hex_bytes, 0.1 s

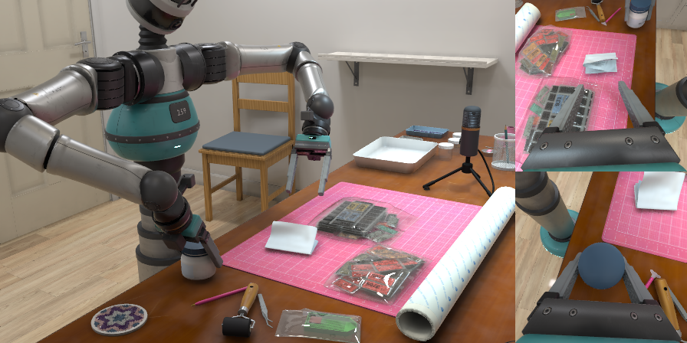R -127 515 1045, 23 82 52, 91 0 -41, 66. L 99 453 1271, -22 70 -68, -95 0 31, 66. Camera 549, -1 31 95, 100 3 0

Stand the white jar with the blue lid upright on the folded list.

87C7F37888008008004148008008008008008002E3
